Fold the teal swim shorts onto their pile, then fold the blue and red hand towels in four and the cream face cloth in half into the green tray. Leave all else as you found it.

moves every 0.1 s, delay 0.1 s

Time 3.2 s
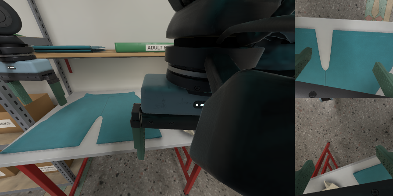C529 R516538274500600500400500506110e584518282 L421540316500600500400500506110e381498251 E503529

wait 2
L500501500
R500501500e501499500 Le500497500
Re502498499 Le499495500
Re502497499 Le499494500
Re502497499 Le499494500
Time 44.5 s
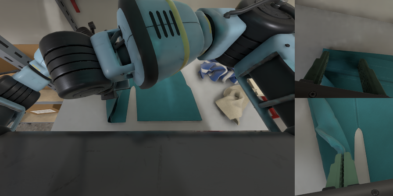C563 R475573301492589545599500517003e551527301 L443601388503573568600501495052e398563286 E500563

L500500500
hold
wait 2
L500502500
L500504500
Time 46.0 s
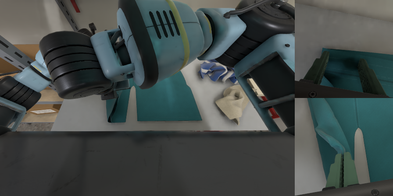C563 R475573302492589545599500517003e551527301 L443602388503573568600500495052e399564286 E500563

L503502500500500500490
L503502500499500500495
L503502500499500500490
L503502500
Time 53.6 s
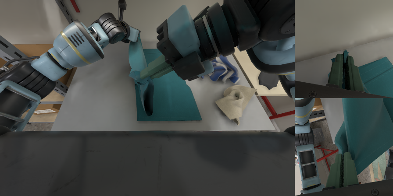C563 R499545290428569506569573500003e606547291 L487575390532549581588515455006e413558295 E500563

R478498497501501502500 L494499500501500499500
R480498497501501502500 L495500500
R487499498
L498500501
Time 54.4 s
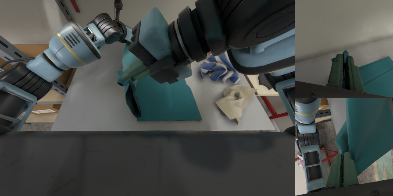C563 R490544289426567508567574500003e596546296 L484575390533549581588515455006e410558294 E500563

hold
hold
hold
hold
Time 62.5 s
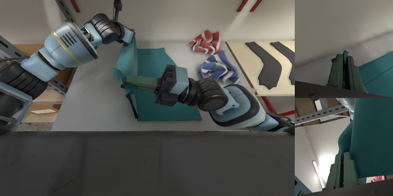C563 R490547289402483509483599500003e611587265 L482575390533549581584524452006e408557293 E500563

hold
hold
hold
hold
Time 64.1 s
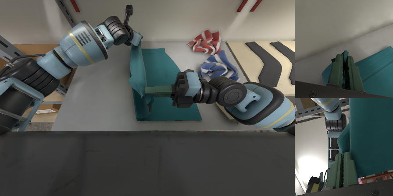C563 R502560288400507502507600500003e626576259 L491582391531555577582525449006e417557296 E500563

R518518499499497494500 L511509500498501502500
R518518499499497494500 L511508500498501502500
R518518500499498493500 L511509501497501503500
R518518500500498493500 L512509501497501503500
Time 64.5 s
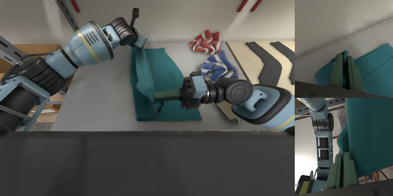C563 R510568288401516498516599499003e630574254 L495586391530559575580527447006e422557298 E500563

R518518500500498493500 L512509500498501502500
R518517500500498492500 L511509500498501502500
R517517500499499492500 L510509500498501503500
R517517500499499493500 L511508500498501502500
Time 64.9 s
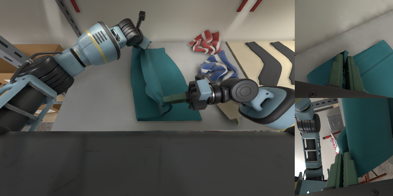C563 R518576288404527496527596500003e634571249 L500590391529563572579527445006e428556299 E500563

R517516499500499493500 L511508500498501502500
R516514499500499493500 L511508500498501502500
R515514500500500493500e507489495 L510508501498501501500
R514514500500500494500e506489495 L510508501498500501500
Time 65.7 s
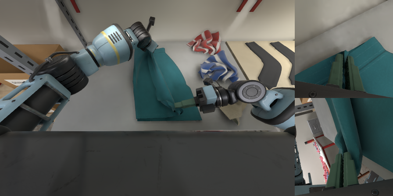C563 R531589289411544494544590500003e640564244 L509597391527569567577527442006e440556300 E500563

R503502500
L500500501
hold
hold
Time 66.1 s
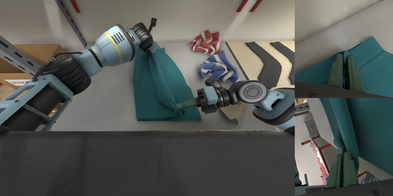C563 R533590289412547494547588500003e640563243 L511598392526570567576527442006e442556300 E500563

hold
R503504499500500498500
R506507499500500497500
R508508498500500496500
R510507498500500496515
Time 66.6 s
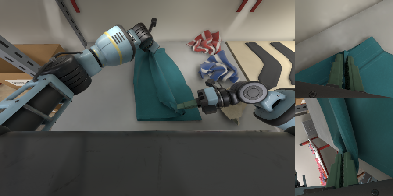C563 R534591288413548495548587500003e641563242 L511598391526570567576527442006e442556300 E500563

R512504498500500497509
R514502498500499498516
R515500499500499498500
R515500499500500499515 L500500500
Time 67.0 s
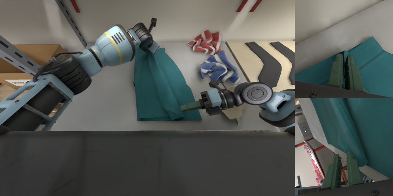C563 R539593288415552495552585500013e642559240 L511598392526570567576527442006e442556300 E500563

R515499499500500499500
R515497500500500499503
R515496500500500498500
R515495499500500498504
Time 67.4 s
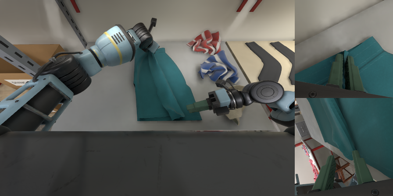C563 R545593287416554495554584500031e645554236 L511597392526569567576527442006e442556300 E500563

R514494499
R513493500500500499503
R512493500
R511492500500500499500
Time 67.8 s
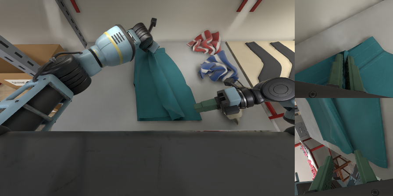C563 R551590287417556495556583500038e647548233 L511597392526569567576527442006e442556300 E500563

R510493500
R508494500500500499500
R505496500
R501498500500500500505
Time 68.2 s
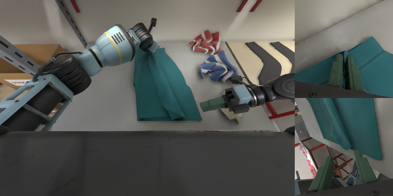C563 R556587287418557495557582500038e648543230 L511597392526569567576527442006e442556300 E500563

hold
hold
R500500500500500500497
hold
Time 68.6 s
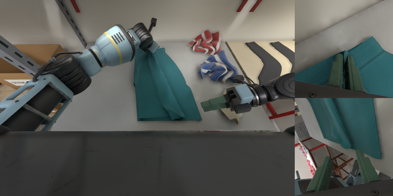C563 R556587287418557495557582500043e648543230 L511598392526570567576527442006e442556300 E500563

hold
R497498502498503497504
R493495504496507495508
R491494506496509494500
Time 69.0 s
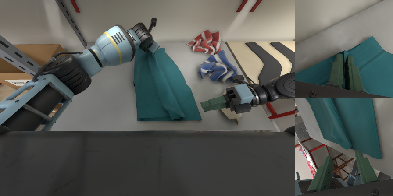C563 R556586287419558496558581498041e648543230 L511597392526570567576527442006e442556300 E500563

R490495506495510493505
R489495506495511493500
R488495506495511493505
R488496507494512492500
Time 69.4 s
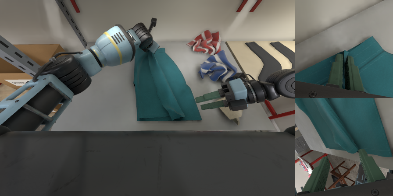C563 R551584290425566503565575484053e647546234 L511597392526570567576527442006e442556300 E500563

R487497507494512492506
R486497508494513491500
R485497509494514491506e487514532
R484498509493514491500
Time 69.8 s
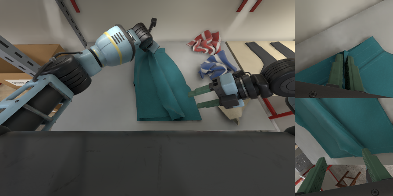C563 R546582293435575509568564465064e643553243 L511597392526570567576527442006e442556300 E500563

R483498509493514491506
R483499510494514490500
R483499511494515490506
R482500511493515490500
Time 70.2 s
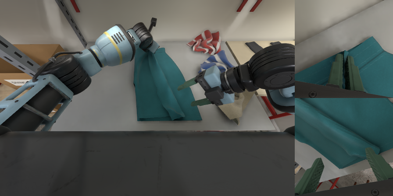C563 R539582297448584514567550445076e634559260 L511597392526570567576527442006e442556300 E500563

R481501510493515490504
R479502512493514491500
R478503513493514491503
R477505513494514490500
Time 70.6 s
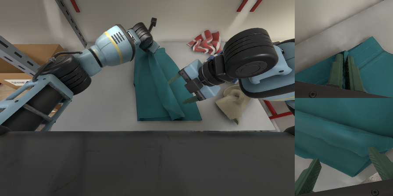C563 R530582302464592514559534427086e619560278 L511597392526570567576527442006e442556300 E500563

R476507514494514490504
R477508514494514491500e462492525
R478510514494513491503e467484522
R480511512494513491500e469486518
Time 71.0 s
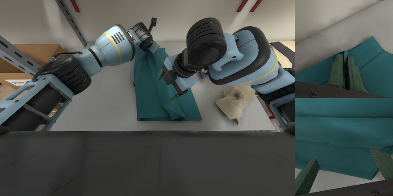C563 R520585308480597510545519413093e602559291 L511597392526570567576527442006e442556300 E500563

R482511510495512492503e470488515
R484512509495512493500e475487512
R486513507495511493500e477487510
R489514506497508495500e481494506
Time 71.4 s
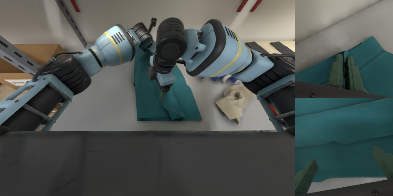C563 R512590312494600504529506405099e589552297 L511597391526570567576527442006e442556300 E500563

R491517504498505497500e486503503
R493521502
R494523501500500500504
R496515501500500500500
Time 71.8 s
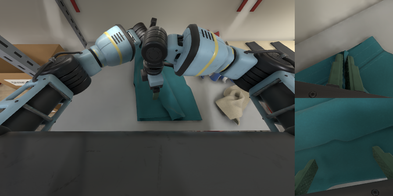C563 R508597314500600500521500402099e582553299 L511597391526570567576527442006e442556300 E500563

R499505500500500500497
hold
hold
hold
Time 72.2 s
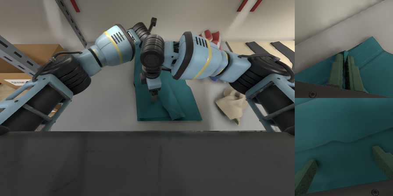C563 R507601314500600500521500402100e581555299 L511597391526569567576527442006e442556300 E500563

hold
R500501500
R500502500
R500502500
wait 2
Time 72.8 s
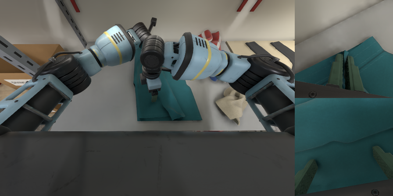C563 R507602314500600500521500402100e581555299 L511597391526570567576527442006e442556300 E500563

R500502500
R500503500
hold
hold
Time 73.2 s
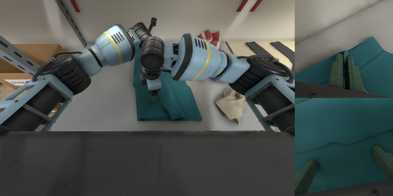C563 R507603314500600500521500402100e581555299 L511597391526570567576527442006e442556300 E500563

hold
R500502501
R500503501
hold
hold
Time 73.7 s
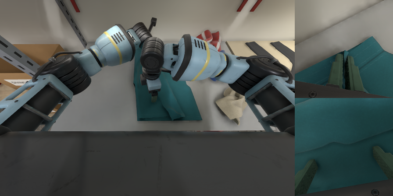C563 R507603315500600500521500402100e581556299 L511597391526569567576527442006e442556300 E500563

R503499500
R506498501
R508498502
R510499503
R512500503
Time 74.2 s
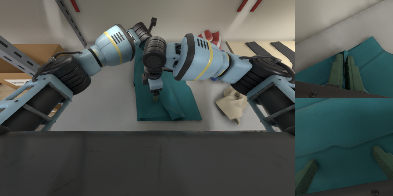C563 R509602315500600500521500402100e583555298 L511597391526569567576527442006e442556300 E500563

R513501502
R513500503
R513500503
R513500503
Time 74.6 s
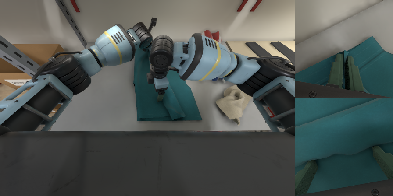C563 R514603316500600500521500402100e588555297 L511597391526569567576527442006e442556300 E500563

R511500503
R507500502
hold
hold
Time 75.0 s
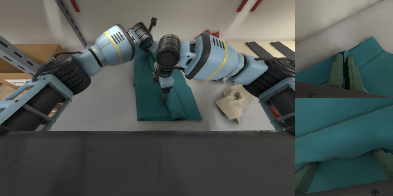C563 R519603317500600500521500402100e592555296 L511597391526570567576527442006e442556300 E500563

hold
R505500501
R510500502
R514500503
R514500503
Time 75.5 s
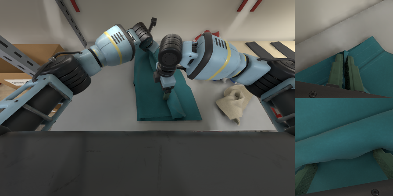C563 R521602318500600500521500402100e594555295 L511597391526570567576527442006e442556300 E500563

R515499503
R516499503
R517500504
R518501504
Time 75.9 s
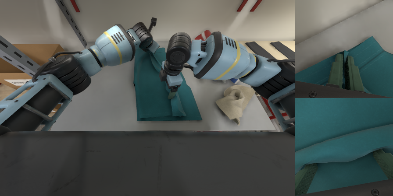C563 R528602319500600501521501402100e599555293 L511597391526569567576527442006e442556300 E500563

R519500504e514495494
R519500504e513494494
R519500505
R520500504
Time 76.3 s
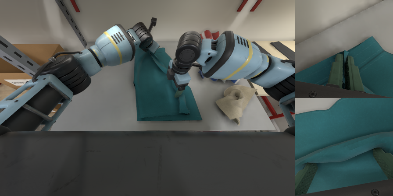C563 R536602321500600501521501402100e606553290 L511597391526569567576527442006e442556300 E500563

R521500504
R520500504
R520501504
R519500505
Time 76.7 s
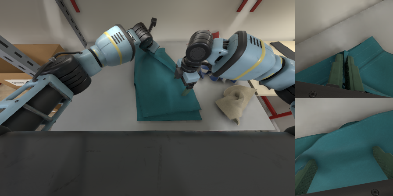C563 R544602323500600501521501402100e612553286 L511597392526569567576527442006e442556300 E500563

R518500505
R518500504
R517500503
R516499504
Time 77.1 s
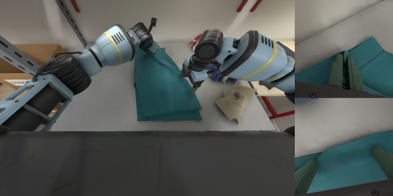C563 R552602324500600501521501402100e617552283 L511597392526569567576527442006e442556300 E500563

R514498504
R513496503
R512494502
R510494502
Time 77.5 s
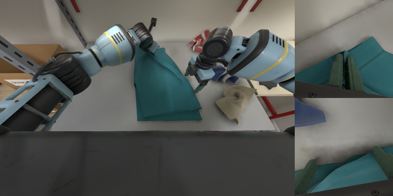C563 R559601326500600501521501402100e620551280 L511597392526569567576527442006e442556300 E500563

R506496502499500500500
hold
hold
hold
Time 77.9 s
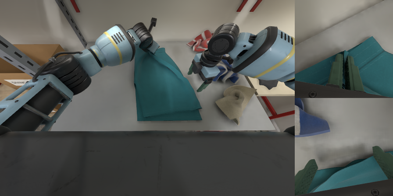C563 R562600327500600500521500402100e622550279 L511597392526569567576527442006e442556300 E500563

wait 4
L502501500500499498500
L505502499499499497500
L506503499499498496500
L506503499499497495500
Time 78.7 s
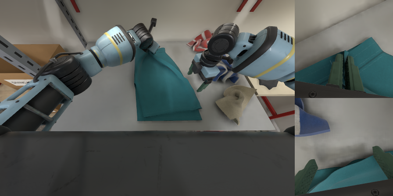C563 R562600327500600500521500402100e622550279 L512598391527569567578525442006e443557300 E500563

L504502499499497495500
L503501499499497495517
L502501499499497495500
L501501500499497495530
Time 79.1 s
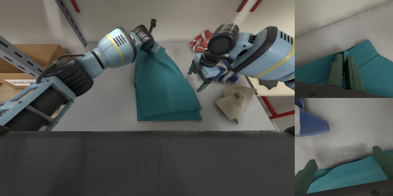C563 R562600327500600500521500402100e621550279 L513598391529568567582518445014e443558299 E500563

L500500500499497495500
L500500500498497495522
L500500500499498496500
L500500500499498497500
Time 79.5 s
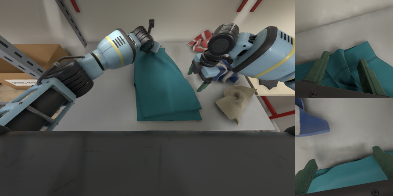C563 R562600327500600500521500402100e621550279 L514599391531567567585511449058e443560299 E500563

hold
hold
hold
L495496499498499496497
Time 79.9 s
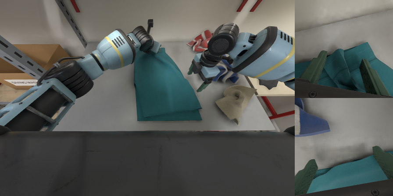C563 R562600327500600500521500402100e621550279 L514599391532567567586508450060e442560299 E500563

L490492497496498492492
L486493496494497490500
L488497495493497489500
L492504496494497489500
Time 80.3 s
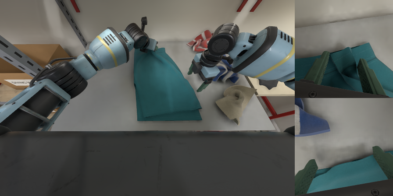C563 R562600327500600500521500402100e622550279 L510596389538567564588495453052e437561298 E500563

L494509496495498491500
L496506497497499495500
L499502499499500498503
L501500500500500500497
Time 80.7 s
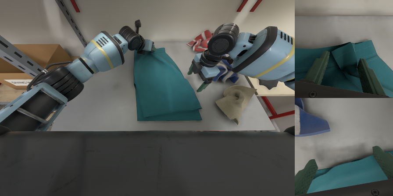C563 R562600327500600500521500402100e622550279 L507598388543567560588482456052e432564297 E500563

hold
L500500500500500500500
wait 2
L500501500
L500503500500500500504
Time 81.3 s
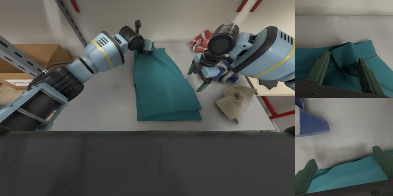C563 R562600327500600500521500402100e621550279 L507598388544567560588482456049e432564297 E500563

hold
L500501500500500500496
hold
hold
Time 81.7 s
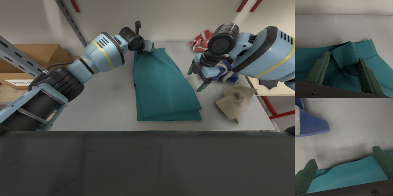C563 R562600327500600500521500402100e621550279 L507599388544567560588482456049e432564297 E500563

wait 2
L500501500
L500503500500500500504
hold
L500501500500500500496
hold
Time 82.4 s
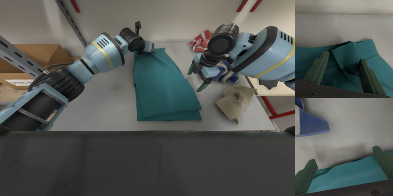C563 R562600327500600500521500402100e621550279 L507600388544567561588482456050e432565297 E500563

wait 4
L500502500500500500504
L500503500
L500503500
R500500500 L500503500499500500496
